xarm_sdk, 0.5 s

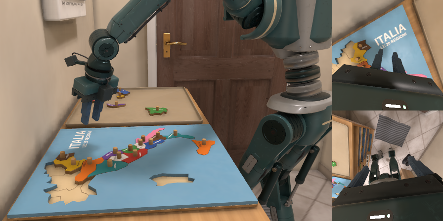R 331 -120 331, 0 0 -100, 0 -100 0, 110. L 132 730 98, 31 10 -94, 31 -95 0, 27. Base. Camera -607 1014 375, 77 -55 -32, -59 -81 0
right.set_servo_cartesian([331.5, -120.0, 331.2, -180.0, 0.0, 0.0])
right.set_gripper_position(850)
left.set_servo_cartesian([132.5, 729.6, 97.6, -179.8, -19.3, 17.8])
left.set_gripper_position(206)
base.move(0.0, 0.0, 0.0)

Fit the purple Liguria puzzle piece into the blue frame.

right.set_servo_cartesian([331.4, -119.9, 331.3, -180.0, 0.0, 0.0])
left.set_servo_cartesian([153.5, 698.0, 99.2, -179.8, -19.1, -2.7])
base.move(-0.1, 0.1, 0.0)
